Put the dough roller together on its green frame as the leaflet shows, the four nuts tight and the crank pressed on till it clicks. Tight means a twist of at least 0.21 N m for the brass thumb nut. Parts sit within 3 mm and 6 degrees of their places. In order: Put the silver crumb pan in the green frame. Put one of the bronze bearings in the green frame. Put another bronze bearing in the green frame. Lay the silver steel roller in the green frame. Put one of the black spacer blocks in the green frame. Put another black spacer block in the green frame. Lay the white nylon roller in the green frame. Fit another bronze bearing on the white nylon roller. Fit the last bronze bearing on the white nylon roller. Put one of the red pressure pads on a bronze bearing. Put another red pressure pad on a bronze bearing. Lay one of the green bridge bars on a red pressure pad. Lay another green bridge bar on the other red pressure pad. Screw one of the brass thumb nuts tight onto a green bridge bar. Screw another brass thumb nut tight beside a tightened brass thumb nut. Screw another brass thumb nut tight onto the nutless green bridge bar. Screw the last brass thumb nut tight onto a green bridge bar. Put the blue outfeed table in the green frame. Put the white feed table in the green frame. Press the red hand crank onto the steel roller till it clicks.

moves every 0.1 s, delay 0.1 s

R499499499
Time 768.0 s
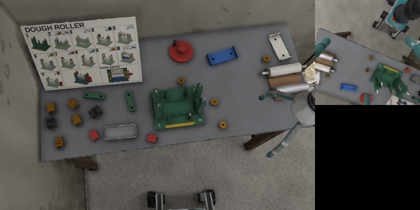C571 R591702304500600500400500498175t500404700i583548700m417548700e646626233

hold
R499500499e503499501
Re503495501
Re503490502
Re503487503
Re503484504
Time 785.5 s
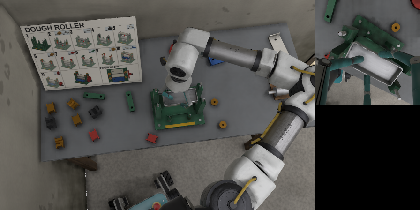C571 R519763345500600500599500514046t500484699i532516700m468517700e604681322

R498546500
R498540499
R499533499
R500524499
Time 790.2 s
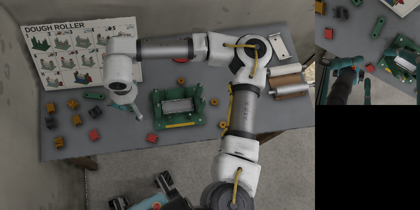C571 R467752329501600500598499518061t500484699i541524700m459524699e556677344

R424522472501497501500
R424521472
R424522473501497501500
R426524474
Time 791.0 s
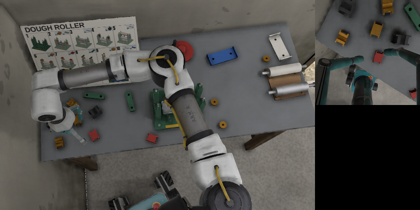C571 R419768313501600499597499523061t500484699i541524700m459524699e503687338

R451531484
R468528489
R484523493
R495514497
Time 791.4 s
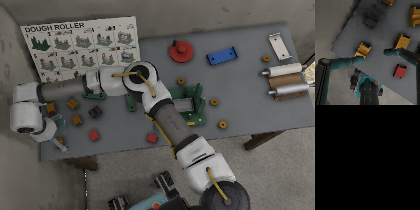C571 R406779309501600500597499524061t500484699i541524700m459524699e491693331

hold
R500501499
hold
hold
hold
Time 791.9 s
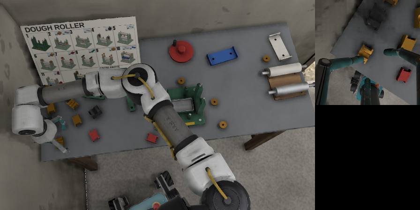C571 R406780308500600500597500524061t500484699i541524700m459524699e491694331

Rt500486500i485491500m515491500
hold
Rt500486500i485491500m515492500
Rt500487500m507496500
hold
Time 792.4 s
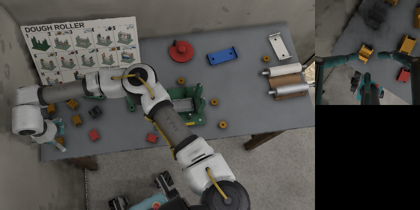C571 R406780308500600500597500524047t500469699i525514700m475515699e491694331

hold
Rt500498500
hold
hold
R500508500
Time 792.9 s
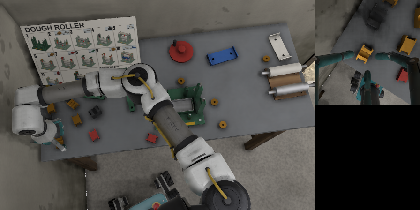C571 R406780308500600500597500524050t500460699i523513700m477513699e491694331

R500516501500499500500
R500523501
R499523501
R499519499
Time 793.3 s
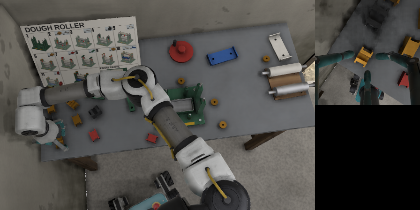C571 R406787309500600500597500525050t500460699i523513700m477513699e490697330

R500514499
R500508498
hold
R500500499
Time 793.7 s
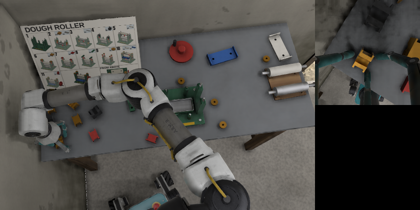C571 R406791309500600500597500525050t500460699i523513700m477513699e490699329

hold
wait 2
Rt500513500i490495500m510494500
Rt500515500
Rt500513500
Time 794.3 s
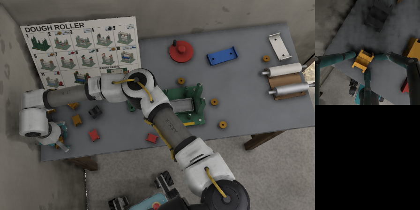C571 R406791309500600500597500525033t500470700i516510700m484509700e490699329

Rt500510500i497498500
Rt500513498i496496499m504496499
Rt500516497i495493498m506494498
Rt500518496i494490498m507491498
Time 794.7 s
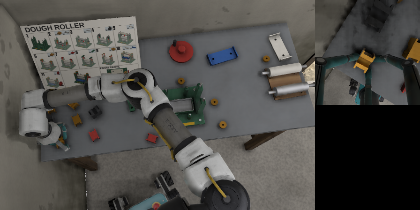C571 R406791309500600500597500525029t500473701i514511700m485511700e490699329

Rt500519494i494487496m508488497
Rt500519494i493484495m508484496
Ri492482494m508482495
hold
hold
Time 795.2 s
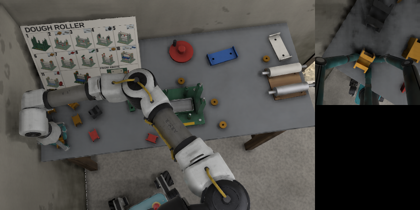C571 R406791309500600500597500525028t500473700i514509700m487509700e490699329

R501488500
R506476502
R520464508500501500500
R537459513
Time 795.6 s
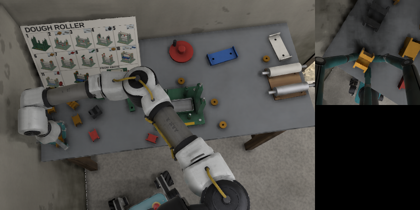C571 R408785310500600500597500525027t500472700i514508699m487509700e493696332

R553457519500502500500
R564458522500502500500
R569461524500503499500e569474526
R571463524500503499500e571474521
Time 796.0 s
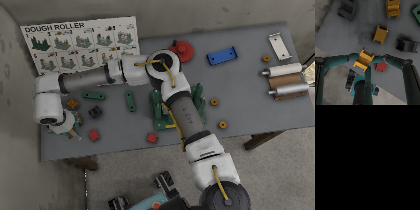C571 R428771318499600501597501523007t500489696i508496696m492496697e513687342

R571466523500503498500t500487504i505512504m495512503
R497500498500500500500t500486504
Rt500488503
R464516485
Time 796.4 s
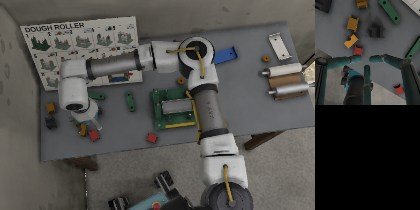C571 R437767321499600500598501522022t500476700i513507699m488507699e521685344

hold
Rm499500500
Rt500504500i506504500m493503500
Rt500516497i513507500m487507500
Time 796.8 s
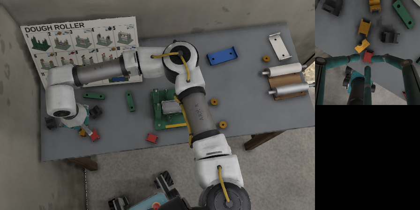C571 R433768320499600501598501522025t500477699i514508700m486508700e519685343

Rt500523493i513507500m487507500
Rt500522492i514508500m486508500
Rt500521491i511506500m489506500
Rt500521489
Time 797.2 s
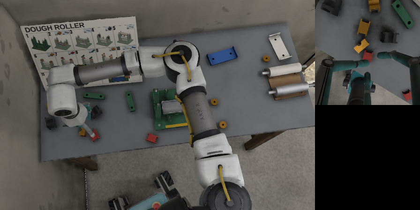C571 R434768320499600501598501522038t500504691i531518700m469518700e519685343

Rt500520488
Rt500519487i501501500m499501500
Rt500517488
Rt500515490
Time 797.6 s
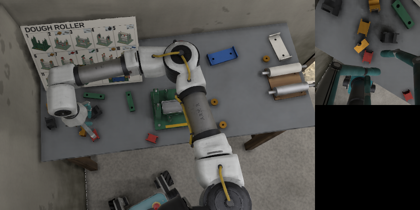C571 R434768320499600501598501522061t500531674i534520700m466520700e519685343

Rt500513491
Rt500510493
hold
Rt500503498
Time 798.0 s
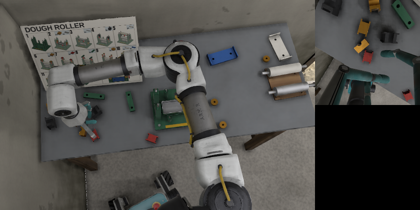C571 R433768320499600501598501522070t500545664i534520700m466520700e519685343

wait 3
R500499499
hold
hold
R491504500500506494500
R482510501501512488500
R473518503501520480500
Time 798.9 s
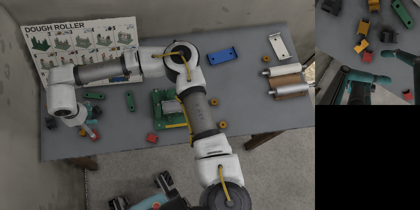C571 R433769320502600501598498518071t500546664i534520700m466520700e513686342

R470523503501525477500
R474521502501522480500
R481517501501515486500
R490509501501508493500
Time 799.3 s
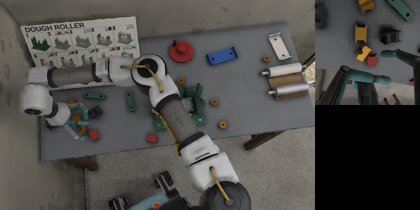C571 R425776321527596497596473493071t500546664i534520700m466520700e491690331

hold
hold
R500499499501500500500
hold
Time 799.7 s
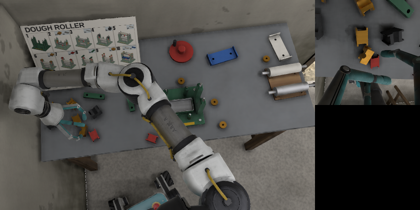C571 R424778322530595496594469488071t500546664i534520700m466520700e489691330

hold
R499509498
R499520498
R499528497
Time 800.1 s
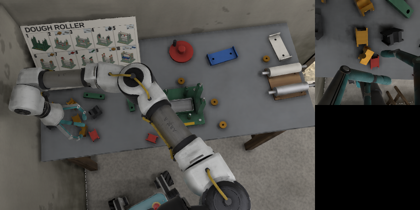C571 R423779322531595496594469488071t500546664i534520700m466520700e488693329

R499529496
R500524497
R499517497
R499509498
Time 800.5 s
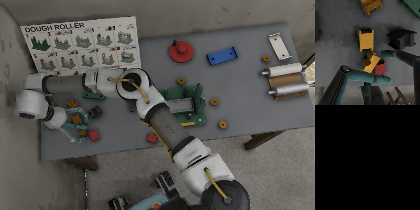C571 R423789321531595496594469488071t500546664i534520700m466520700e487697328

hold
R500500499
hold
hold
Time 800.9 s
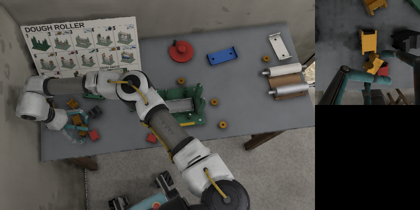C571 R423791321531595497594469488071t500546664i534520700m466520700e487698327

Ri486492500m514492500
hold
Ri487493500m513493500
Ri494496500m505497500
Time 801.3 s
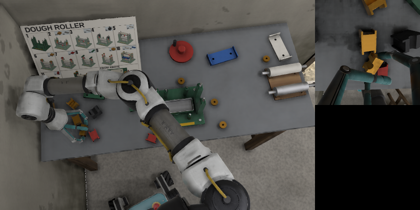C571 R423791321531595497594469488053t500546664i523513700m477513700e487698327

Ri492496499m505497500
Ri489495498m507496499
Ri487495497m510496498
Ri487496496m513497497
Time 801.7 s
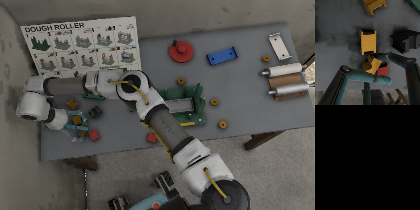C571 R423791321531595497594469488049t500546664i520510700m478510700e487698327

Ri486498496m515498496
Ri486500495m518498494
hold
hold
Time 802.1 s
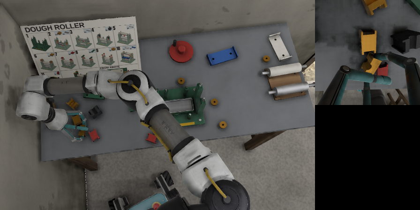C571 R423791321531595497594469488048t500546664i521510699m480510699e487698327

hold
R501486498500498502500
R503474498501496504500
R508466499501491511500
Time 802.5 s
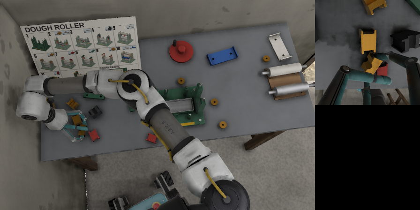C571 R423787321529596497595471490049t500546664i521510699m480509699e489696329

R516468499501485518500
R525476502499481523500
R531485503498480524500
R533493504496479525500
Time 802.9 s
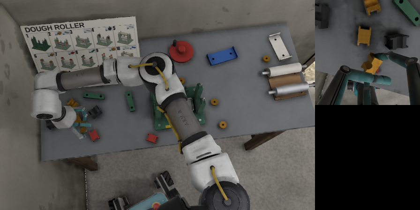C571 R429779322505600501599495509049t500546664i521511699m480510699e510690340

R532497503495479525500
R531499504493479524500
R529499504492479524500
R527499505490479523500
